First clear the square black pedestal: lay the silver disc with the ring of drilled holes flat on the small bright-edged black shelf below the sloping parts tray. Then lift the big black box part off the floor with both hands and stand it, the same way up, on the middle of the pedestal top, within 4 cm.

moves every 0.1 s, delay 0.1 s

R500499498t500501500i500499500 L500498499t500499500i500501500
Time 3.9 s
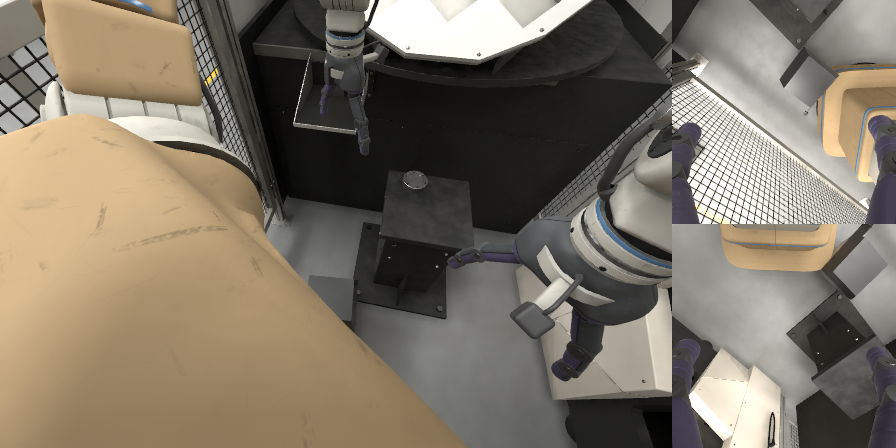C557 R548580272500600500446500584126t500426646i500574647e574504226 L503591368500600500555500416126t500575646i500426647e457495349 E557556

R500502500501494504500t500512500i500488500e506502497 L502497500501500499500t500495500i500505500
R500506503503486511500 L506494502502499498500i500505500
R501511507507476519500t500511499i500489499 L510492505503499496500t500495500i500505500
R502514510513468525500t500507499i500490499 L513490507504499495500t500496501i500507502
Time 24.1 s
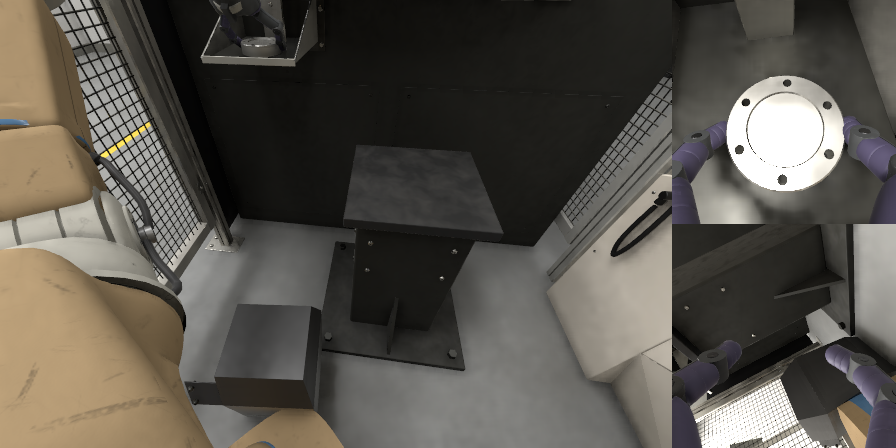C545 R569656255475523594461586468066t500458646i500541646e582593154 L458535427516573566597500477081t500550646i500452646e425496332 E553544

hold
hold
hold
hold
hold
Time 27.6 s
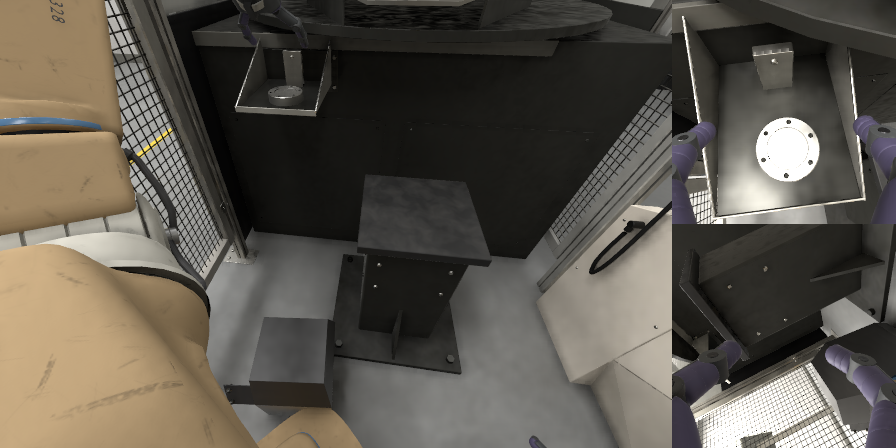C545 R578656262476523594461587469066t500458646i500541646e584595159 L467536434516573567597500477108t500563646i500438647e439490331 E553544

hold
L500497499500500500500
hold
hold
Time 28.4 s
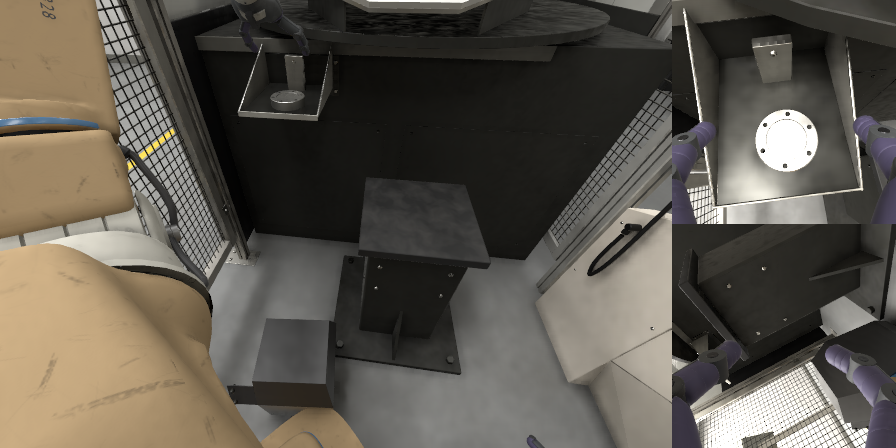C545 R578658262475523594460586468066t500458646i500541646e584596160 L467538429516573567597500477108t500563646i500438647e435488329 E553544

L491522454499508506500e461509486
L493529456499511508500e467509486
L495533461499515509500
L497538463499518510500
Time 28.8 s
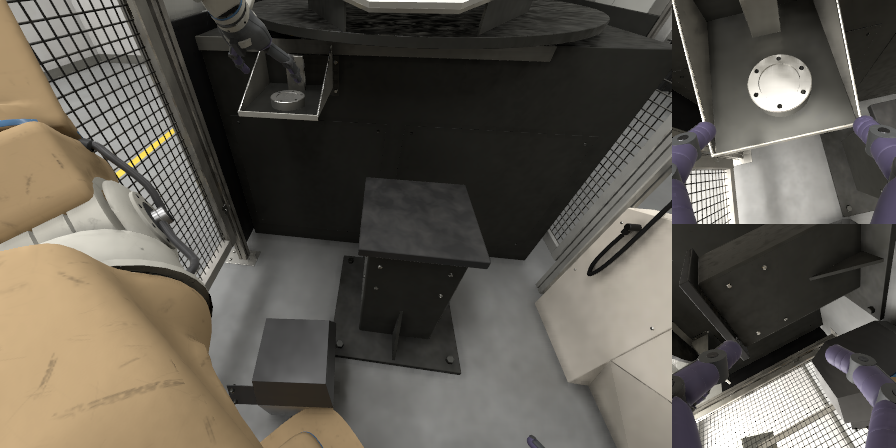C545 R579658262475523594460586468066t500458646i500541646e584596160 L464548411517574565594507467108t500563646i500438647e418491322 E553544

L500542466499521511500
L503542471498522510500
L504543472498523509500e490512502
L503543472498522507500e491512502
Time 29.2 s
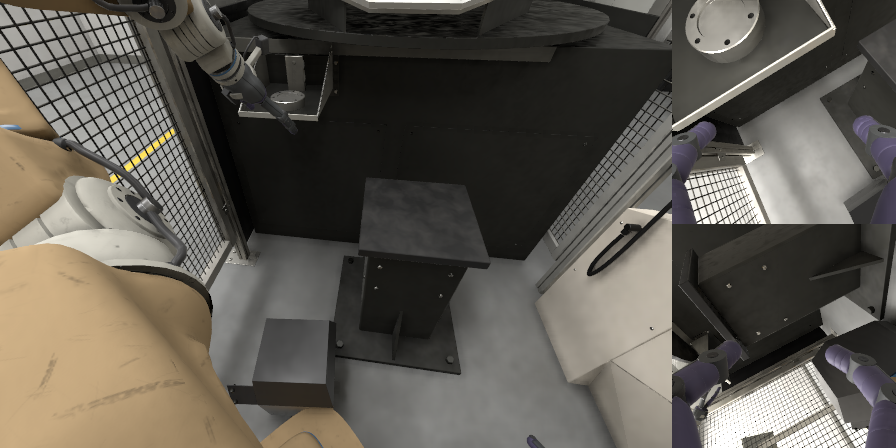C545 R579658262475523594460586468066t500458646i500541646e584596160 L464566397524578558578520441108t500563646i500438647e408497319 E553544

L500542470496520504500
L497540470495517500500
L495536472493512496500
L495533473491508494500e493509499
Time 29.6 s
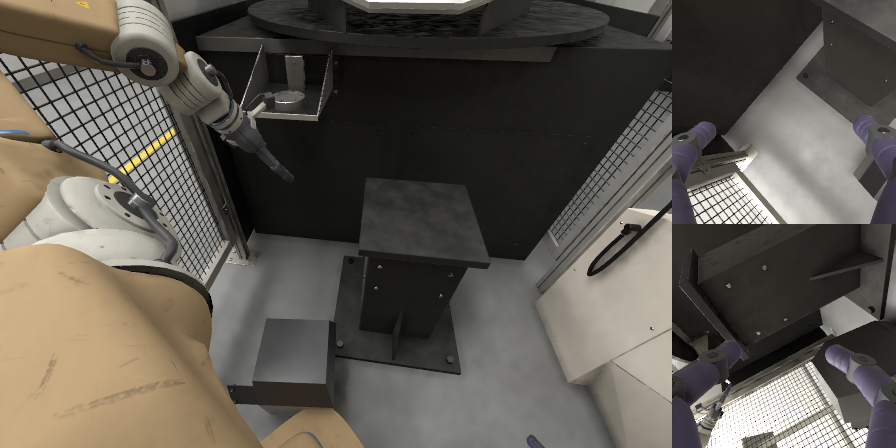C545 R579658262475523594460586468066t500458646i500541646e584596160 L464585385534582546555522420108t500563646i500438647e402504319 E553544

L495532473488504491500e505496503
L496535471483500487500e503503507
L499539470479498487500
L505541471480499491500
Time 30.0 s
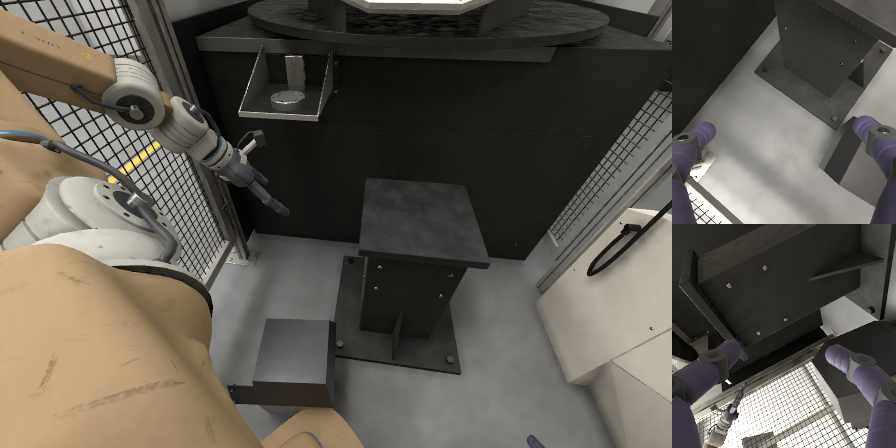C544 R579658262475523594460586468066t500458646i500541646e584596160 L463601372548583528551499414108t500563646i500438647e401506319 E553544

L510541472482501497500
L512541473484502502500
L513542472486503506500
L513542471489505510500
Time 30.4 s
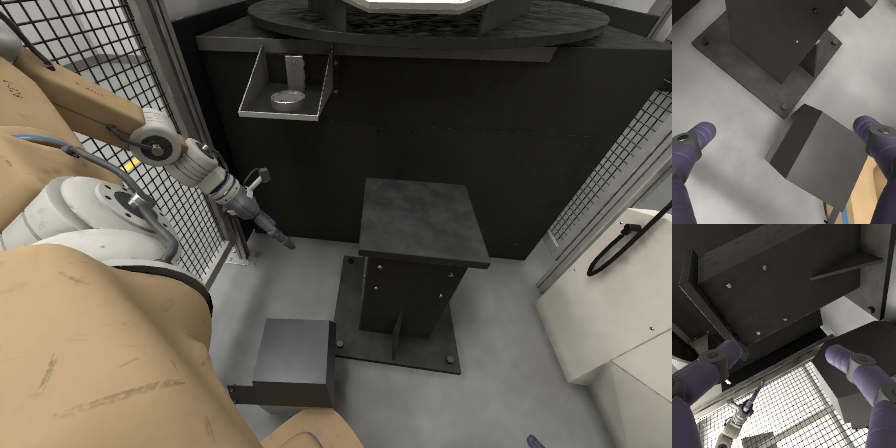C545 R579658262475524594460586468066t500458646i500541646e584596160 L467620360554584504550472418108t500563646i500438647e403517329 E553544

L511540469491507512500
L510539468493509514500
L510539467495510516500
L509537466497512517500
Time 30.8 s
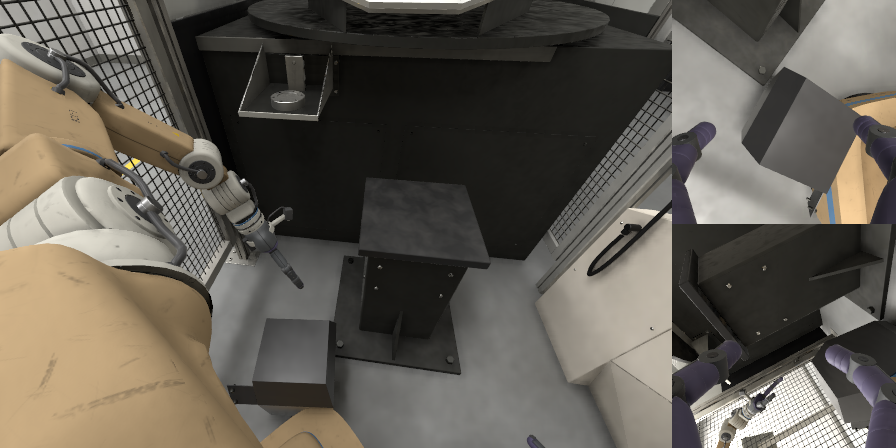C545 R579658262475524594460586468066t500458646i500541646e584596160 L471638346539591487547468418108t500563646i500438647e409533339 E553544

L509535464499515517500
L511533461502518517500
L514530460505520516500e548559507
L517524462507522512500e554549504
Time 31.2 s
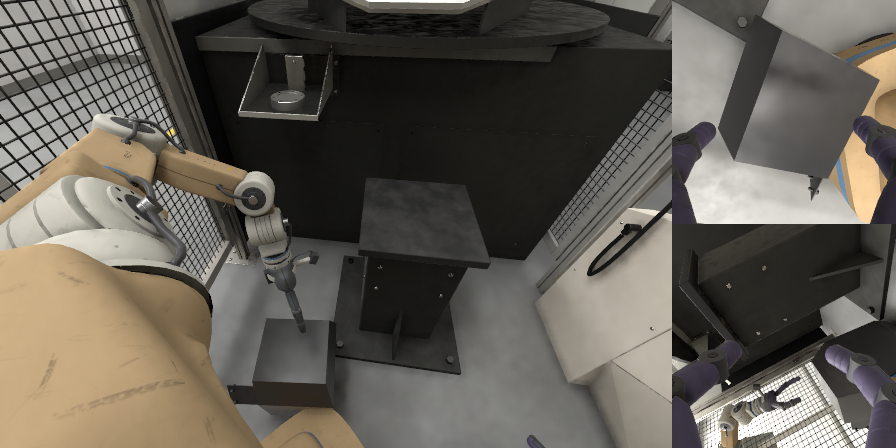C545 R579658262475524594460586468066t500458646i500541646e584596160 L475655330512597479535476409108t500563646i500438647e421558345 E553544

L518516468508520508500e553536501
L515509477507515505500e543522500
L510504486505509502500e529511500
L504501493502504501500
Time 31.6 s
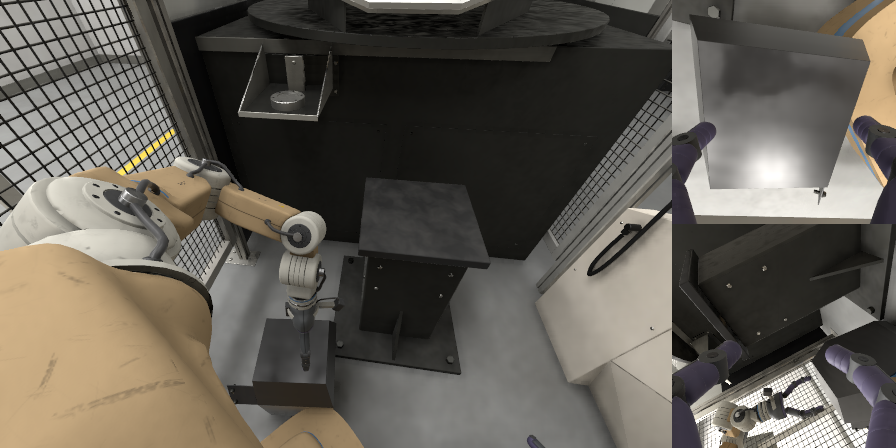C545 R579658262475523594460586468066t500458646i500541646e584596160 L481663317495599488511489401108t500563646i500438647e440574345 E553544

hold
hold
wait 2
L500499500
L499500500
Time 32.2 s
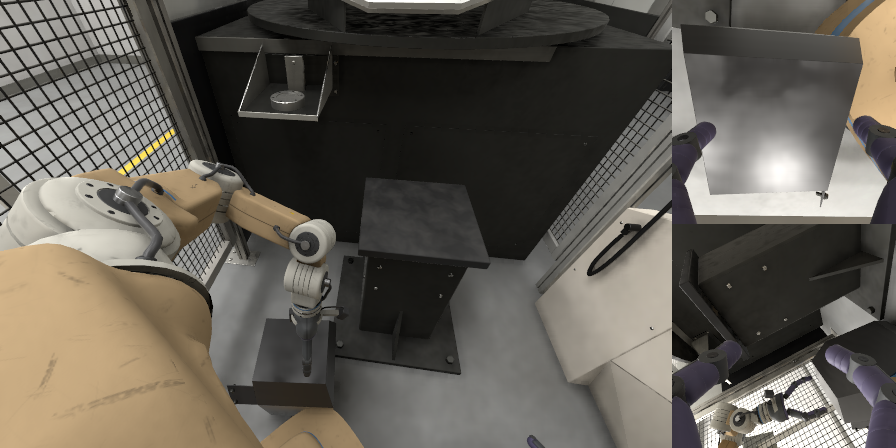C545 R579658262475523594460586468066t500458646i500541646e584596160 L482664316493599490508491401108t500563646i500438647e444575346 E553544

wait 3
Lt500502500i500498500
Lt500511497i500489497
Lt500525490i500474491
Lt500531485i500466485
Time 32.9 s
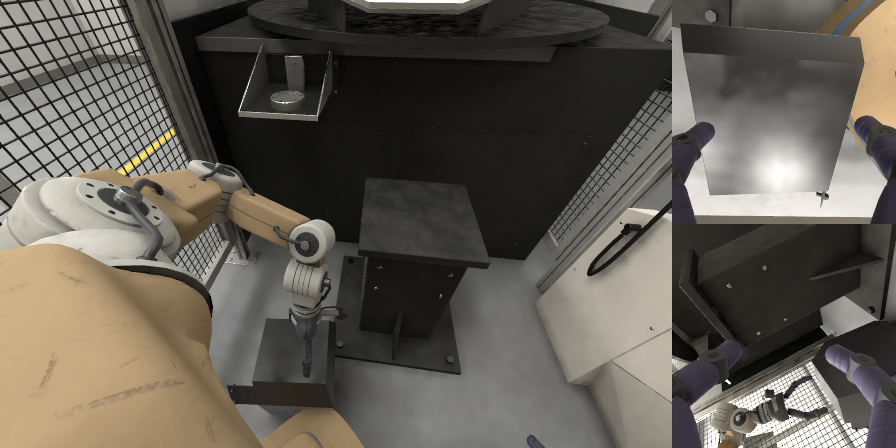C545 R578658262475523594460586468066t500458646i500541646e584596160 L482664316493599490508491401114t500566646i500435646e444575345 E553544

Lt500527484i500470484
Lt500515490
Lt500507494
hold
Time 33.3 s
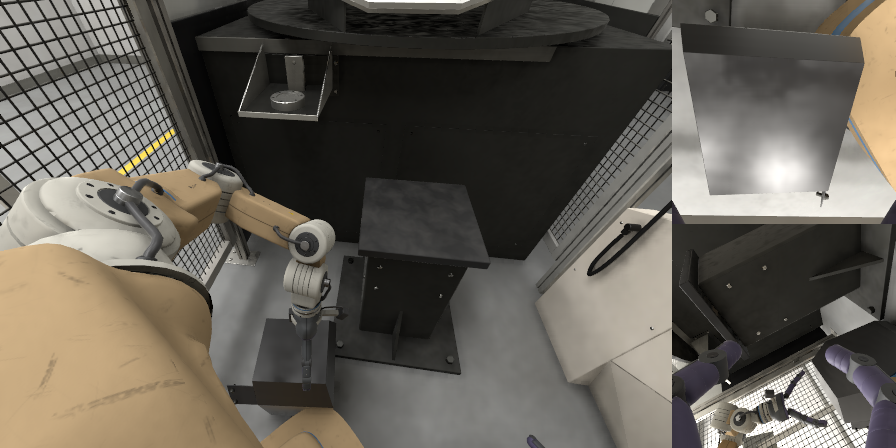C545 R578658262475523594460586468066t500458646i500541646e584596160 L482664316493599490508491401126t500599629i500400631e444575345 E553544

hold
L502503500501502502500
L503507499503504504500e521507498
L504509499504506506500e529507498
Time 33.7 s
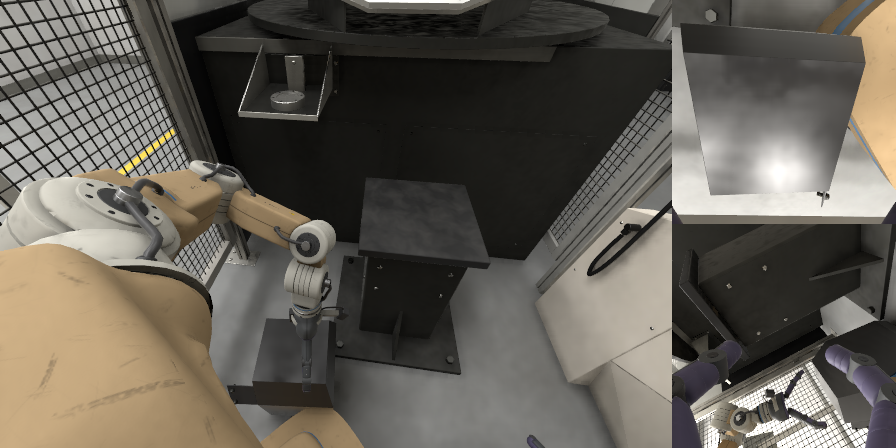C545 R579658262475523594460586468066t500458646i500541646e584596160 L482665316492599491507491401126t500602626i500398629e445576345 E553544

L505510499505506506500e532506497
L504512499505506506500e533506496
L502514500504506506500e530506495
L500517500503504504500e521505495
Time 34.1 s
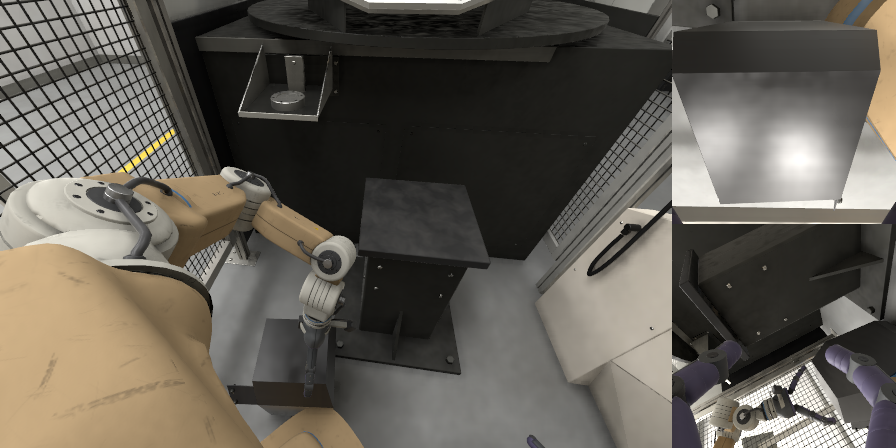C545 R578658262475523594460586468066t500458646i500541646e584596160 L484670316483599498499498400126t500602626i500398629e457578344 E553544

L498518500e512503496
L496517500e507502497
L497513500e503502498
L498507500
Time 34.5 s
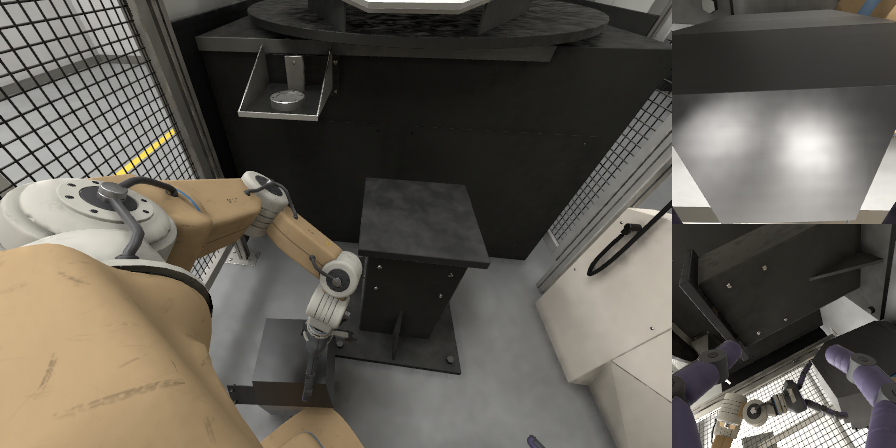C545 R578658262475523594460586468066t500458646i500541646e584596160 L483678316479598501495500400126t500602626i500398629e463580342 E553544

hold
L499499500500500500500
hold
hold
L500498499t500494505i500507504
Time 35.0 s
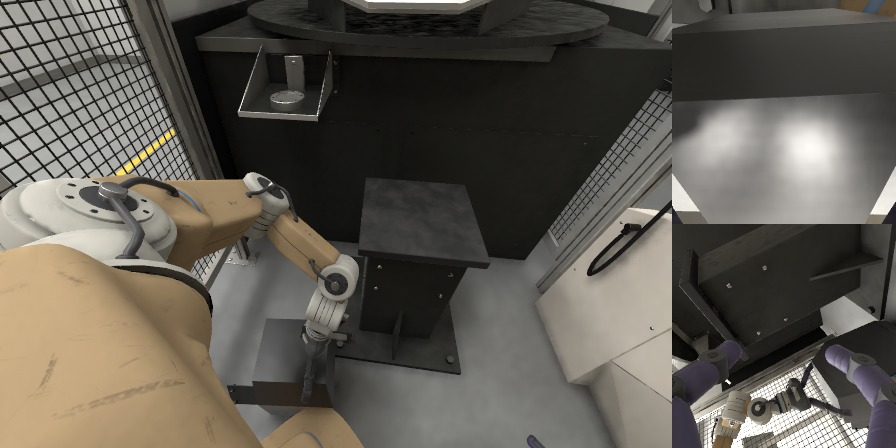C545 R578658262475523594460586468066t500458646i500541646e584596160 L482680316479598501495500400126t500602626i500398629e463580342 E553544

Lt500488510i500513508
Lt500488510i500512508
Lt500487510i500512508
Lt500488509i500498499
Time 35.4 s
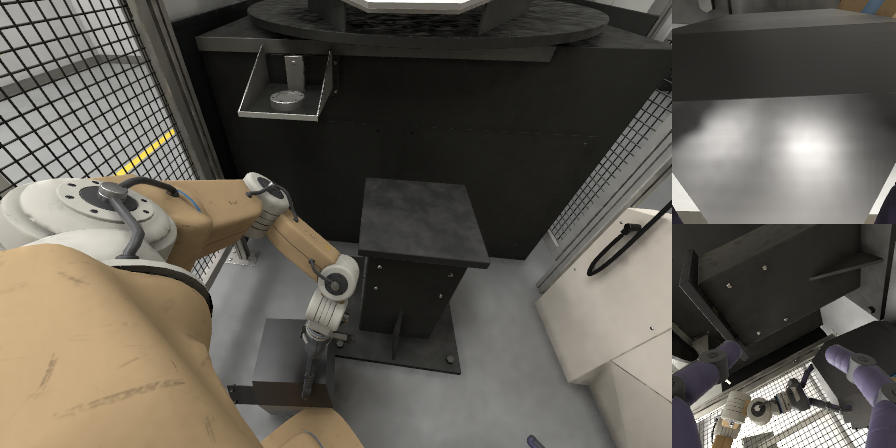C545 R578658262475523594460586468066t500458646i500541646e584596160 L482680316479598501495500400126t500590636i500407635e463580342 E553544

Lt500495503i500505503
Lt500496501i500507504
L498500502501497500500t500498500i500509505
L497500503500495499500
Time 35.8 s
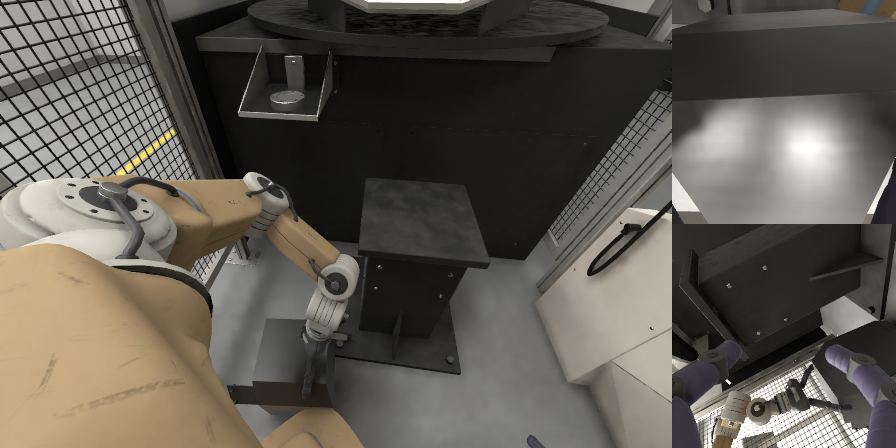C544 R578658262475523594460586468066t500458646i500541646e584596160 L482680316479598501496500400126t500588637i500407635e463580342 E553544

L496500503500493499500t500495503
L495499504500491499500
L493499506500489499500
L492499507500488499500
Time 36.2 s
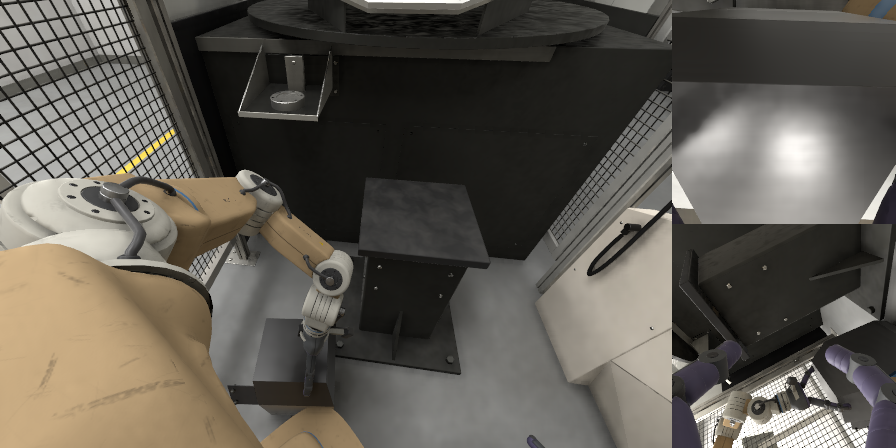C544 R578658262475523594460586468066t500458646i500541646e584596160 L481680317480598499506500400126t500590636i500409636e460579343 E553544

L490499507500486499500t500493504i500504502
L489500508501484498500
L489500509501483498500
L489500510501482498500
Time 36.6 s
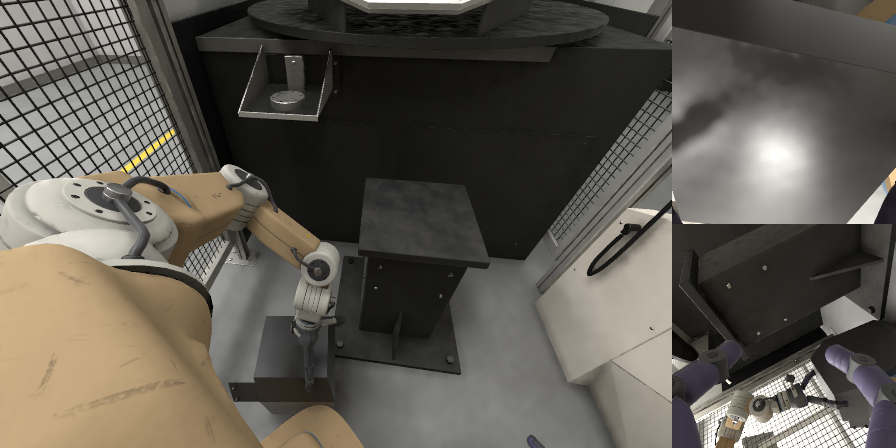C544 R578658263475523594460586468066t500458646i500541646e584596160 L477680320483598495526499403126t500593634i500408635e454578345 E553544

L489501510501481499500t500488507
L489502510502481499500
L488503510502480499500
L487503510502479499500
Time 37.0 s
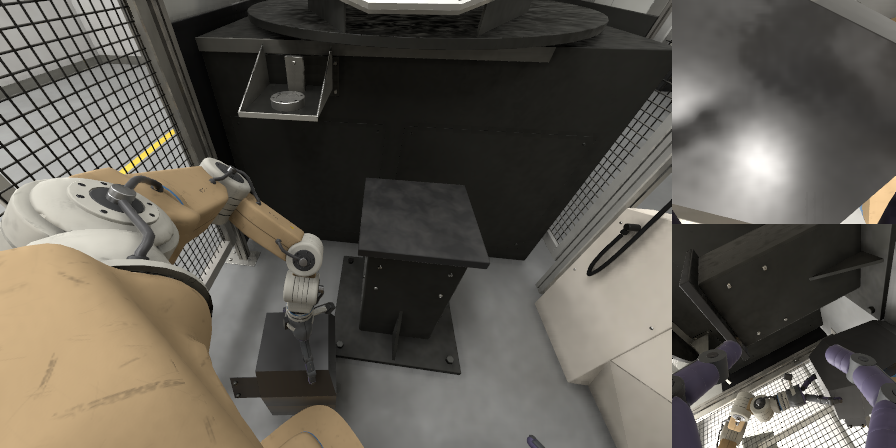C544 R578658263475523594460586468066t500458646i500541646e584596160 L474679322487599492545498411126t500598630i500404632e446575346 E553544

L486504510503477500500t500485511
R500498500 L485505510503476501500
L486504507502478500500
L487501506502481500500t500491506i500508505
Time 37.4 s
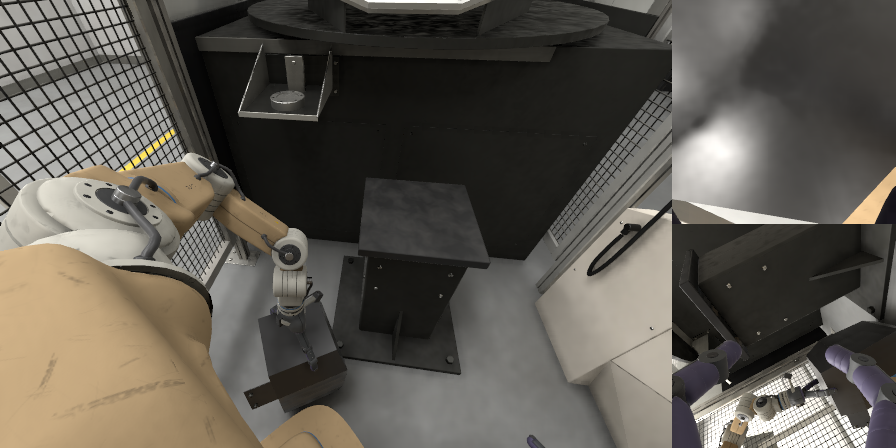C544 R579658262475523594460586468066t500458646i500541646e584596160 L470680326491599491568499426126t500593634i500407634e439573346 E553544

L489501504502482500500
L489501503502482500500t500493504i500510506
L489501503502481499500
L489501503502481499500
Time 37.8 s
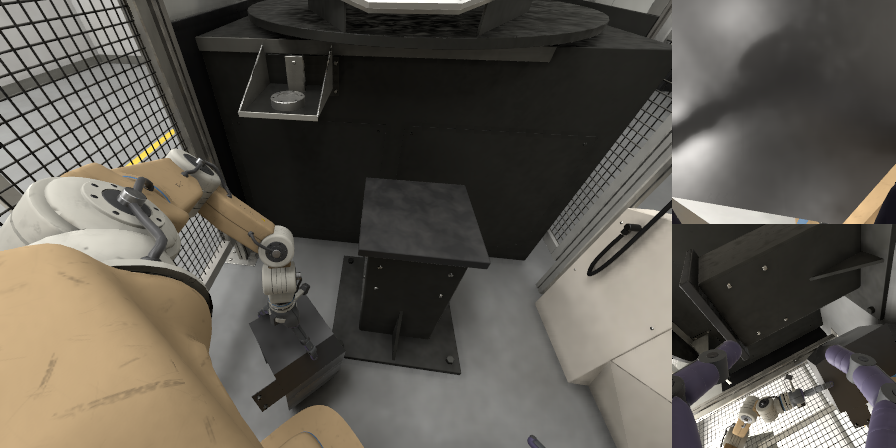C544 R579658262475523594460586468066t500458646i500541646e584596160 L466680327495599491583500445126t500594634i500406634e434571345 E553544

L490500501502482500500
L491500500501482500500i500511507
L491501500501482500500
L491501500502481500500
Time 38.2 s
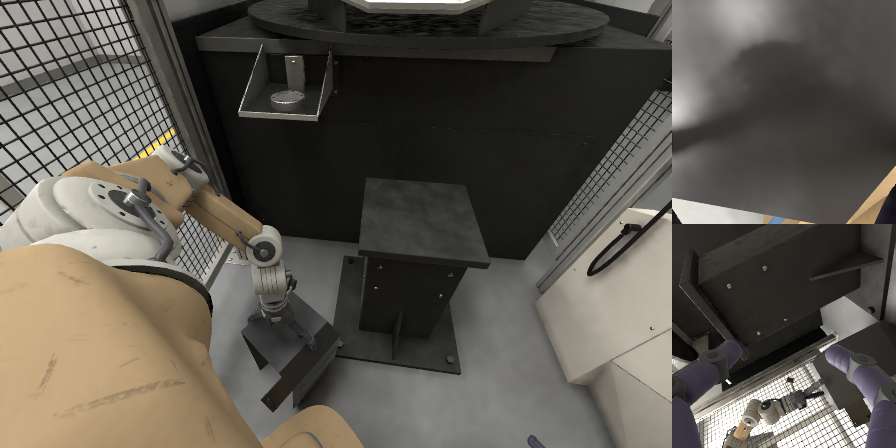C544 R579658262475523594460586468066t500458646i500541646e584596160 L463680328497600493594500466126t500594634i500406634e429569345 E553544

L492501499502482500500i500512507
L493501498502483499500
L494501498501484500500
L495500497501486500500
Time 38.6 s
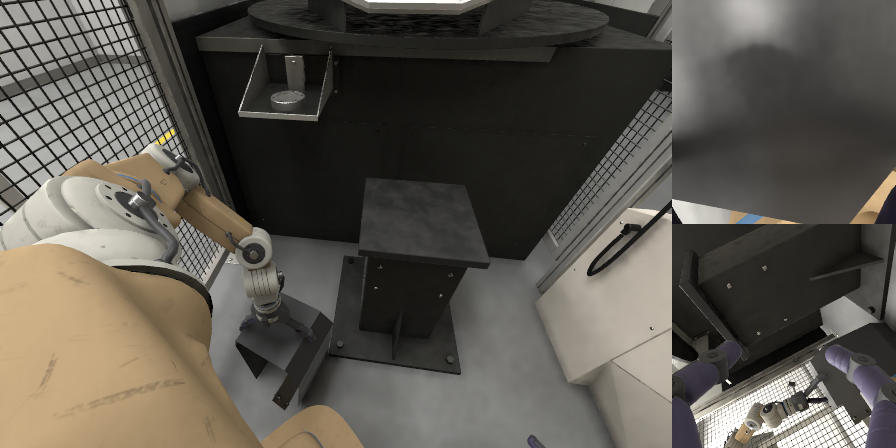C544 R579658262475523594460586468066t500458646i500541646e584596160 L460680328499600495599500489126t500594633i500406634e426567344 E553544

L496500497501487500500
L496501497501489500500
L497501498501492500500
L498501498500494500500
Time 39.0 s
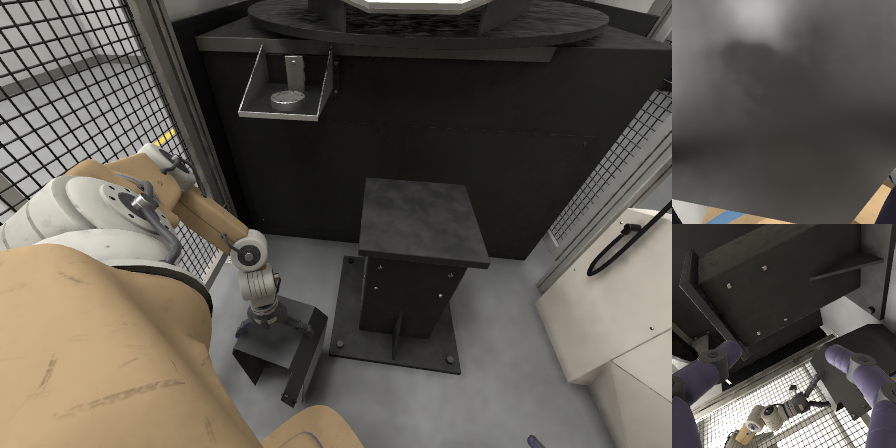C544 R579658262475523594460586468066t500458646i500541646e584596160 L459680328500600496600500504126t500594633i500406634e424567343 E553544

L498501498500495500500
hold
hold
L500499500500500500500
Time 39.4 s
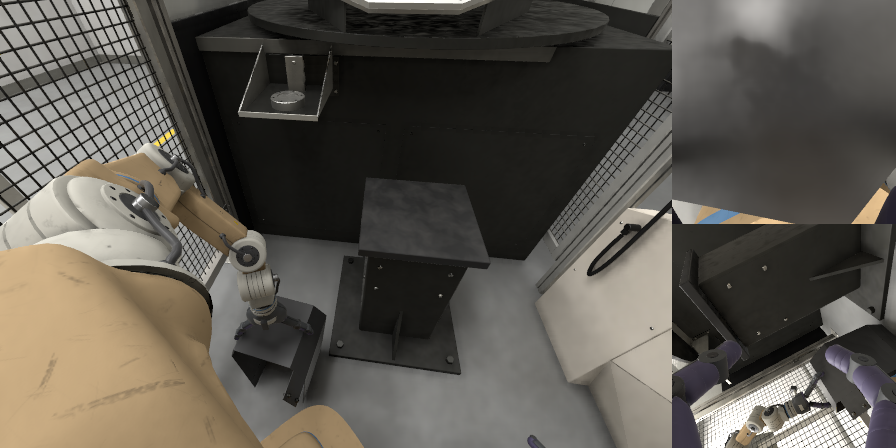C544 R579658262475523594460586468066t500458646i500541646e584596160 L458680327500600497600500507126t500594633i500406634e424567343 E553544

hold
hold
hold
L500499500500500500500
hold
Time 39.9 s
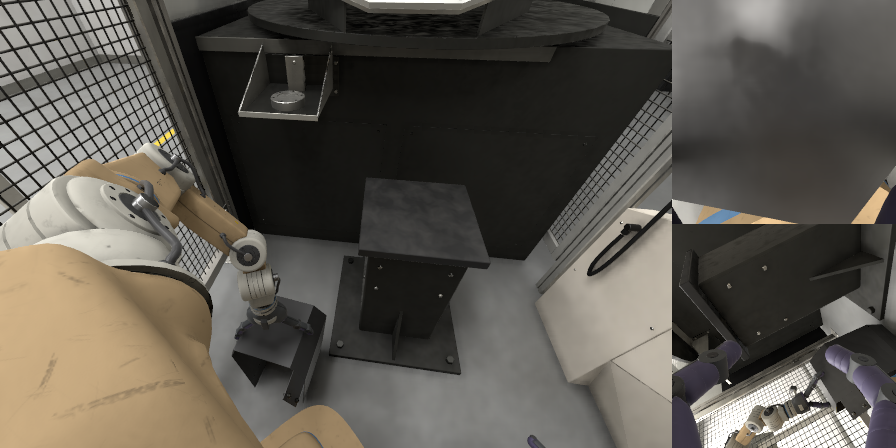C545 R579658262475523594460586468066t500458646i500541646e584596160 L459680328500600497600500506126t500594634i500407634e424567343 E553544

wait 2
Li500511506
Lt500497502i500505503
Lt500501500i500499500
Lt500502498i500497499
Lt500504496i500495497
Lt500509491i500493495
Lt500507493
